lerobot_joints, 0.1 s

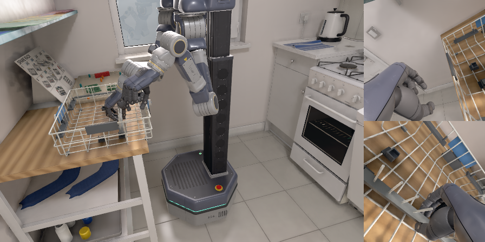R joints -45 40 -19 68 -18 -94 53, 426 160 843, -8 -13 -99, 100 4 -8, 15, tips 14 26 125, 21 54 123, 4 57 123, -12 58 120, -28 59 109. L joints 91 28 -36 128 45 -102 -7, 341 421 1008, 18 0 -98, -95 -26 -17, 17, tips 15 -24 124, 15 -69 125, 6 -43 75, -10 -41 66, -21 -40 59. Torso joints 582. Base. Camera 340 1111 1328, -19 -85 -50, -97 25 -6
{"right_j1.pos": -45.2, "right_j2.pos": 39.6, "right_j3.pos": -19.0, "right_j4.pos": 68.0, "right_j5.pos": -18.5, "right_j6.pos": -93.7, "right_j7.pos": 53.1, "right_grip.pos": 15, "right_thumb_x.pos": 13.9, "right_thumb_y.pos": 25.9, "right_thumb_z.pos": 125.3, "right_index_x.pos": 20.7, "right_index_y.pos": 54.4, "right_index_z.pos": 123.5, "right_middle_x.pos": 3.9, "right_middle_y.pos": 56.9, "right_middle_z.pos": 122.7, "right_ring_x.pos": -11.8, "right_ring_y.pos": 57.7, "right_ring_z.pos": 120.4, "right_little_x.pos": -28.0, "right_little_y.pos": 58.9, "right_little_z.pos": 109.4, "left_j1.pos": 91.0, "left_j2.pos": 27.9, "left_j3.pos": -35.6, "left_j4.pos": 128.0, "left_j5.pos": 45.3, "left_j6.pos": -102.2, "left_j7.pos": -7.3, "left_grip.pos": 18, "left_thumb_x.pos": 15.0, "left_thumb_y.pos": -24.2, "left_thumb_z.pos": 124.1, "left_index_x.pos": 15.1, "left_index_y.pos": -69.1, "left_index_z.pos": 125.0, "left_middle_x.pos": 5.9, "left_middle_y.pos": -43.3, "left_middle_z.pos": 74.5, "left_ring_x.pos": -10.0, "left_ring_y.pos": -40.5, "left_ring_z.pos": 66.4, "left_little_x.pos": -21.0, "left_little_y.pos": -39.5, "left_little_z.pos": 59.5, "t1.pos": 582.3, "forward.pos": 0.0, "left.pos": 0.0, "turn_left.pos": 0.0}

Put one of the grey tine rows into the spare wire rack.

{"right_j1.pos": -43.7, "right_j2.pos": 41.4, "right_j3.pos": -18.3, "right_j4.pos": 64.8, "right_j5.pos": -18.4, "right_j6.pos": -90.9, "right_j7.pos": 52.0, "right_grip.pos": 0, "right_thumb_x.pos": 17.3, "right_thumb_y.pos": 54.3, "right_thumb_z.pos": 115.8, "right_index_x.pos": 20.2, "right_index_y.pos": 49.4, "right_index_z.pos": 121.2, "right_middle_x.pos": 3.9, "right_middle_y.pos": 56.7, "right_middle_z.pos": 122.6, "right_ring_x.pos": -11.7, "right_ring_y.pos": 58.0, "right_ring_z.pos": 120.5, "right_little_x.pos": -28.0, "right_little_y.pos": 58.8, "right_little_z.pos": 109.4, "left_j1.pos": 90.8, "left_j2.pos": 28.0, "left_j3.pos": -35.8, "left_j4.pos": 127.9, "left_j5.pos": 45.1, "left_j6.pos": -102.1, "left_j7.pos": -7.1, "left_grip.pos": 18, "left_thumb_x.pos": 14.8, "left_thumb_y.pos": -24.1, "left_thumb_z.pos": 123.9, "left_index_x.pos": 15.1, "left_index_y.pos": -69.2, "left_index_z.pos": 125.0, "left_middle_x.pos": 5.9, "left_middle_y.pos": -44.1, "left_middle_z.pos": 75.3, "left_ring_x.pos": -10.0, "left_ring_y.pos": -40.6, "left_ring_z.pos": 66.3, "left_little_x.pos": -20.9, "left_little_y.pos": -39.5, "left_little_z.pos": 59.5, "t1.pos": 582.1, "forward.pos": 0.0, "left.pos": 0.0, "turn_left.pos": 0.0}
